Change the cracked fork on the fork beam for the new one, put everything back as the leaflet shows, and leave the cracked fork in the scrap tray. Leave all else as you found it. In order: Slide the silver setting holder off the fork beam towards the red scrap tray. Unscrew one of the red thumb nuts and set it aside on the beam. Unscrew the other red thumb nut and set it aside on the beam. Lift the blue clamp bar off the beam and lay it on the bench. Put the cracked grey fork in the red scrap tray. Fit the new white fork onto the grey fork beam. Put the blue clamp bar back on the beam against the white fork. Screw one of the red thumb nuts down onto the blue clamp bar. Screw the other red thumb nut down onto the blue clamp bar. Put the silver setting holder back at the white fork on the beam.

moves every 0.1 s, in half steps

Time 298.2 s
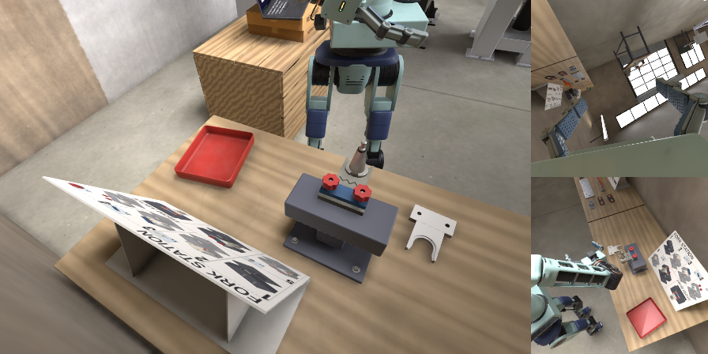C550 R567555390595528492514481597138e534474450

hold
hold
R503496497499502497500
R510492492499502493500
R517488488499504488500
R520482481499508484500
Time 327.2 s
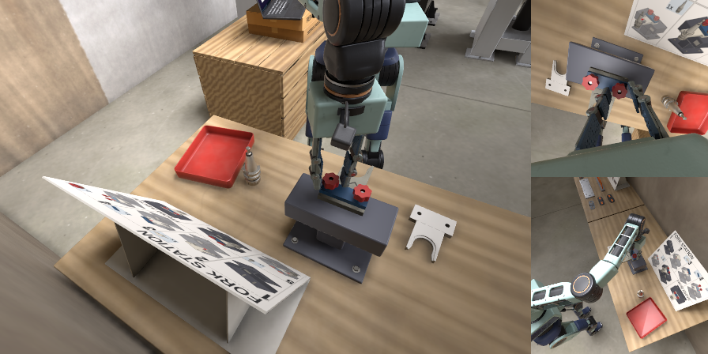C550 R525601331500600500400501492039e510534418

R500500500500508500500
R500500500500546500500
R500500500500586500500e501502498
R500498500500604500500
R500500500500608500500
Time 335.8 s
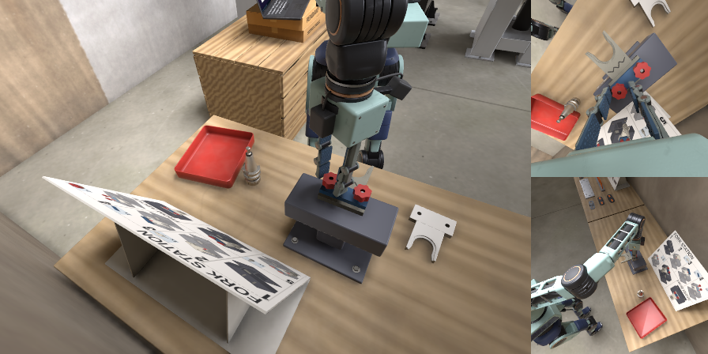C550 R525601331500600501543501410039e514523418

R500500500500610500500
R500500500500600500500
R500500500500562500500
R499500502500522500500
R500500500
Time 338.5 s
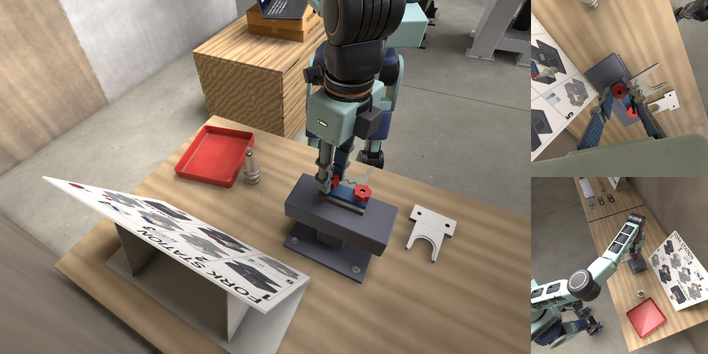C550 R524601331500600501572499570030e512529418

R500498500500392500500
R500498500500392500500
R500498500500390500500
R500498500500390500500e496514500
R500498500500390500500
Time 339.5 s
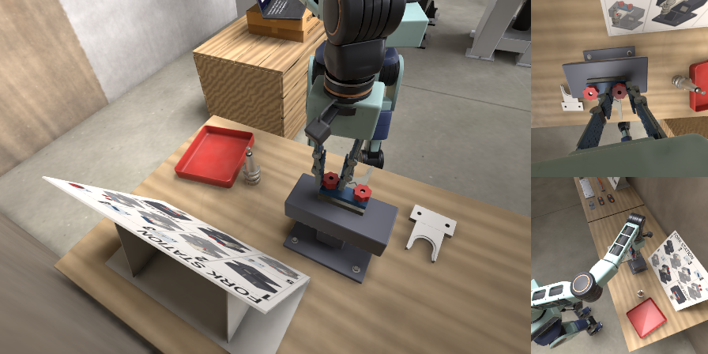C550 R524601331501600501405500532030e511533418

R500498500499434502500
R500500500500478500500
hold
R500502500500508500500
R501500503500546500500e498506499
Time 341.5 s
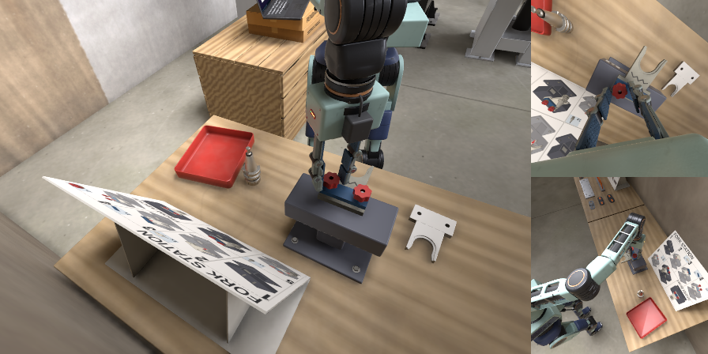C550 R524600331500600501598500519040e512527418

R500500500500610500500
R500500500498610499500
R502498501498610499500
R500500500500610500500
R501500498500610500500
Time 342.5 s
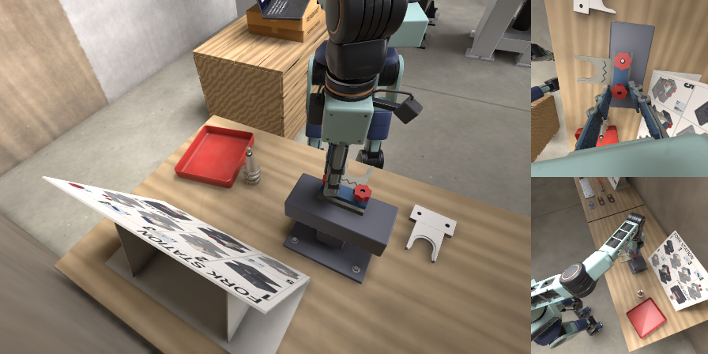C550 R525600331500600501486501401040e515521418

hold
R500500500500500500481
hold
hold
hold
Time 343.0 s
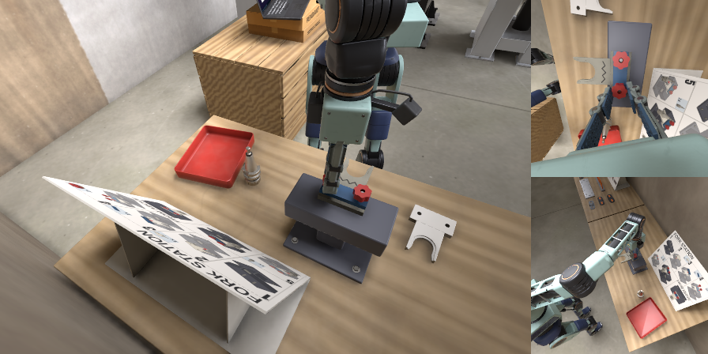C550 R524600331500600501482501402030e515521418

hold
hold
hold
hold
R500502500500454500500
R500500500500408500500
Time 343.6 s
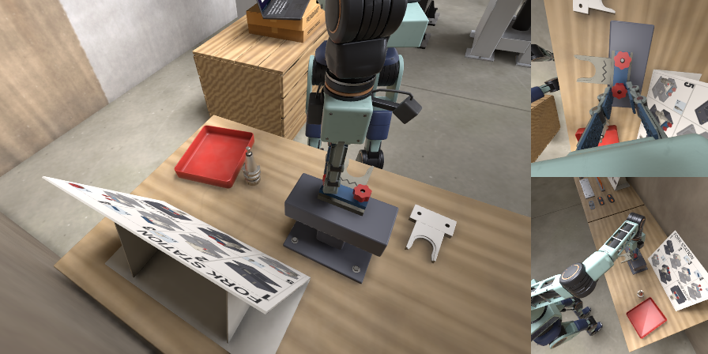C550 R524600331500600501495501400030e515521418

R500500500500390500500
R500500500500388500500
R500500500500390500500
R500500500502390501500
R500500500502390501500
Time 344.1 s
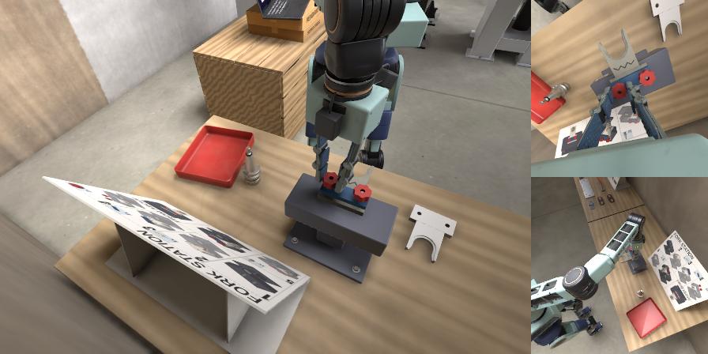C550 R524600331500600500577500436030e513524418

R500500500502390501500e496516500
R500500500500390500500
R500500500500388500500
R500500500502390501500
R500500500500390500500
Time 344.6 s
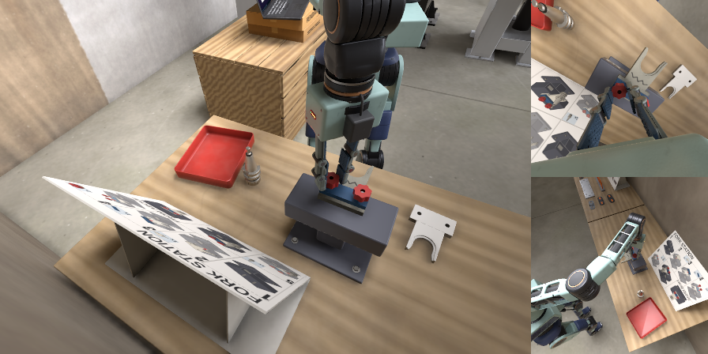C550 R525600331501600501590499543030e512528418

R500500500499390502500e493514501
R500500500499390502500
R500500500500390500500
R500500500500390500500
R500500500500390500500
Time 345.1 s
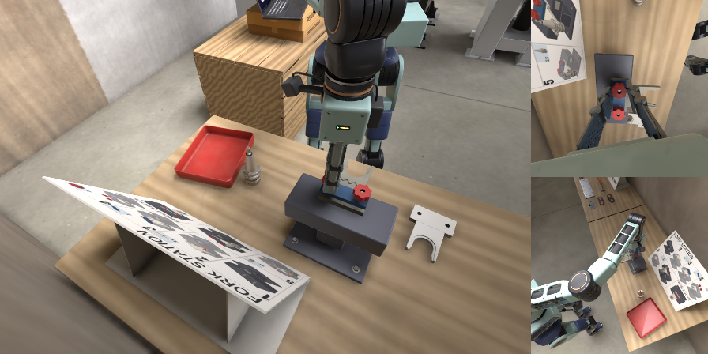C550 R525600331500600501509499600030e511531418

R500500500500390500500
R498500499500390500500
R498500499500390500500e497512501
R500500500499390502500
R500500500499388502500
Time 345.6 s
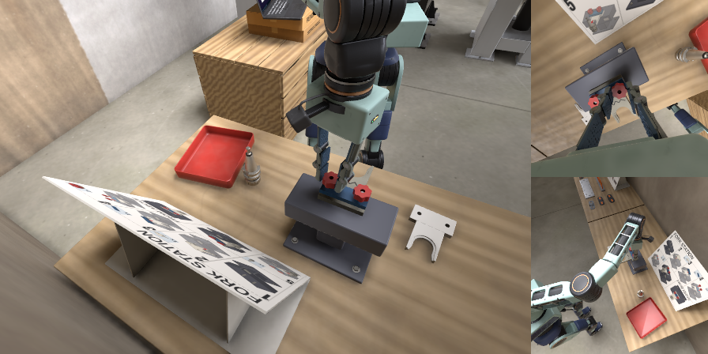C550 R525600331501600501426500567030e511533418

R498500499500388500500
R498500499502396501510
R500500500502434501500
hold
hold
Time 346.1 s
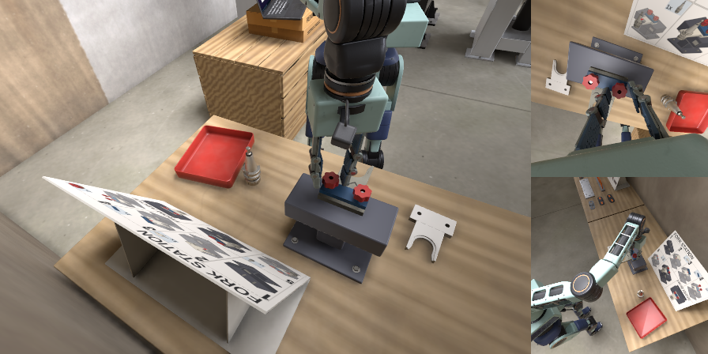C550 R524600331500600501400500492040e511534418

R501500498500504500500
R501500498498524499500e497504503
R500500500498542499500
R499500502500530500500
hold
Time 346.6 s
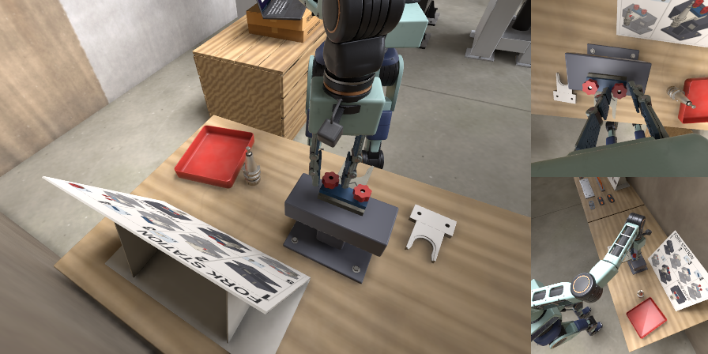C550 R524600331501600501401500513040e511534418

R500500500500502500500
R500500500500502500481
hold
hold
hold
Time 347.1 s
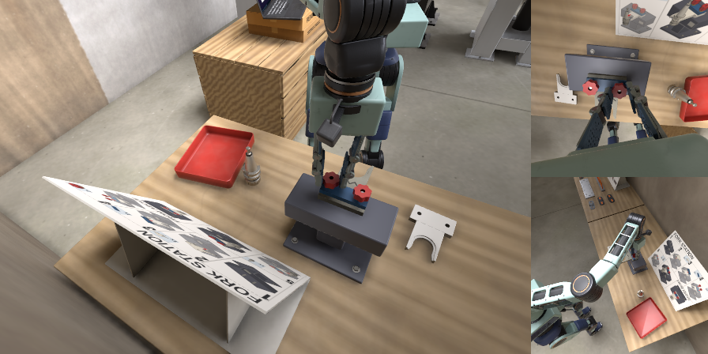C550 R525600331500600501401500514030e511534418

hold
hold
hold
hold
R500498500500482500500
R500494500500468500500
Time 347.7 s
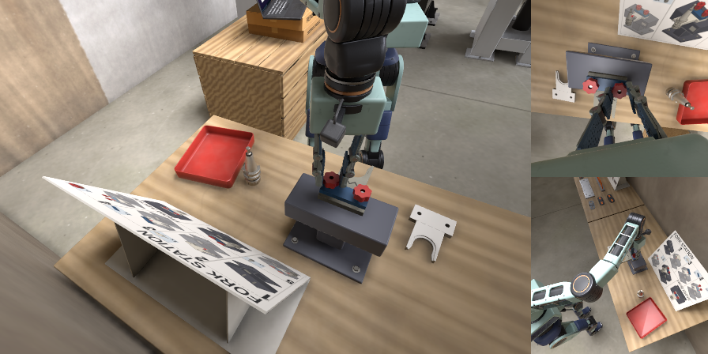C550 R525600331501600501400501505030e511534418

R500496500500478500500
R500498500500492500500
hold
hold
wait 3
R500488500
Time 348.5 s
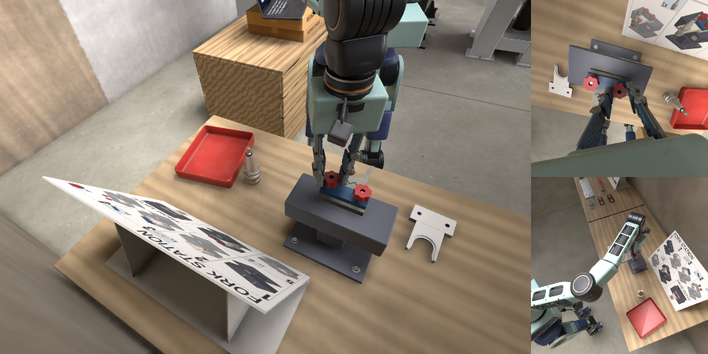C550 R525599331501600501400501498030e511533418

R498474499500502500500
R495470497500508500500
R488478497500514500500
R479496493500522500500
R472510489500530500500
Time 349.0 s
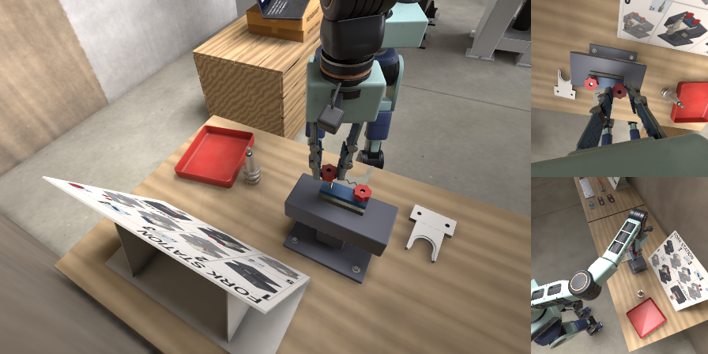C550 R523594330501600501400501506030e512531417

R472518489500534500500
R472518489499534502500
R470518488499532502500
R470520488500532500500
R476530491500528500500
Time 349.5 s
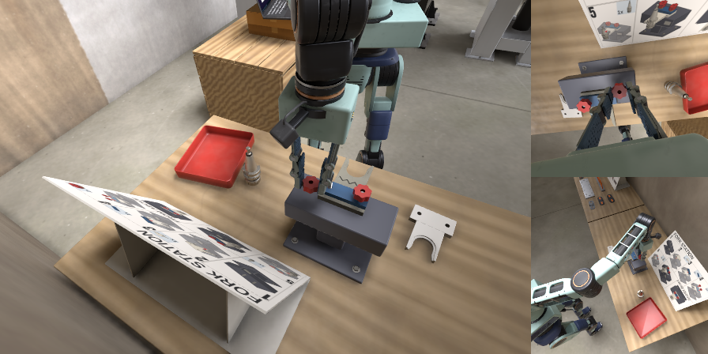C550 R514599327501600501408500539030e514534415

R482538492499520502500
R489536495499512502500
R496528498
R499514502
hold
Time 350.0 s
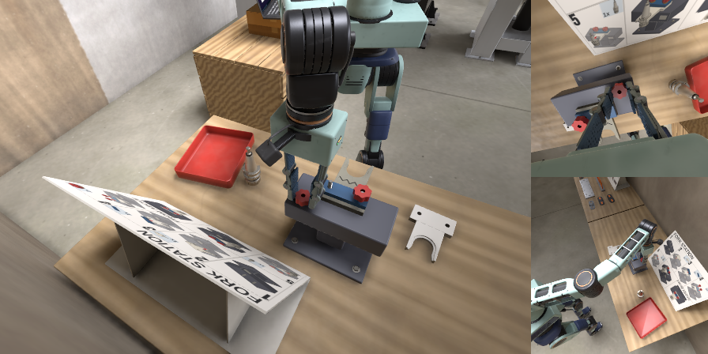C550 R512607326500600501412500548030e514538414

R500502500
hold
R500502500500500500515
hold
hold
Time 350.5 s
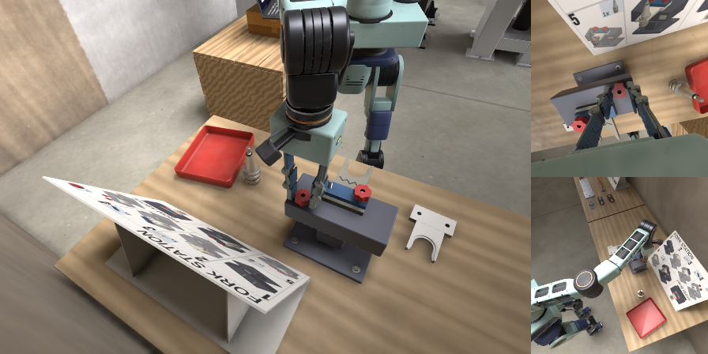C550 R511607326500600501412500548038e514538414

hold
hold
hold
R500482500
R504462500500502500500
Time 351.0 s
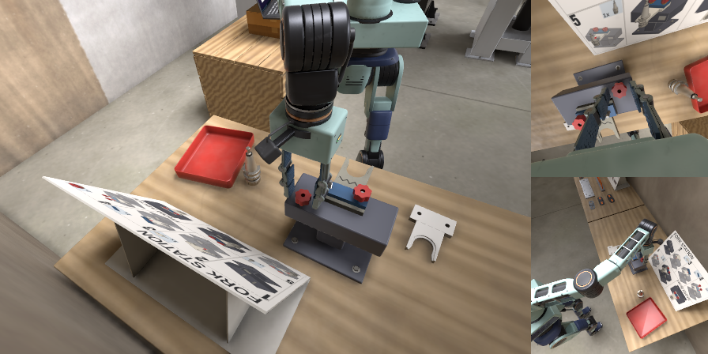C550 R511605326500600501413500548045e514537414

R518450499500512500500
R532450497500522500500
R542466495500530500500e511488494
R546484495500534500500
R546498497500536500500
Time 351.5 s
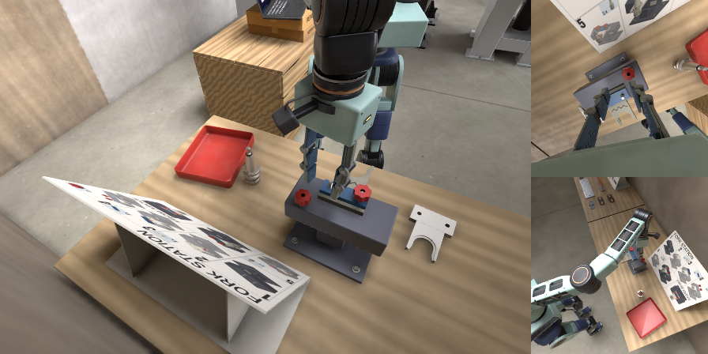C550 R521596325500600501427500568045e517533413

R546498495500536500500
R546498497500536500500
R546498495501536498500
R544496496501534498500
R541496497500532500500
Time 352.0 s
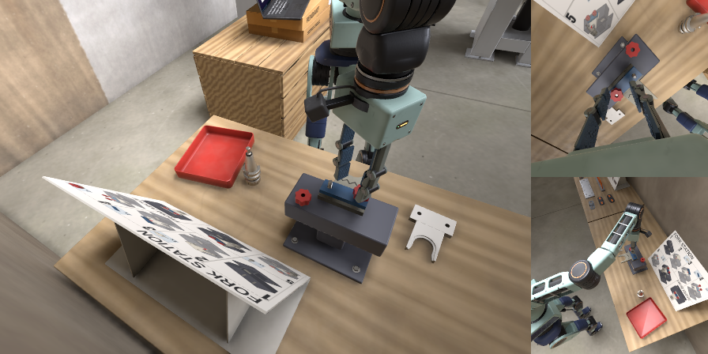C550 R533595324500600501454499589045e520531411

R534498498500526500500
R525500498498518499500
R512500499
R502498501500502500500
hold
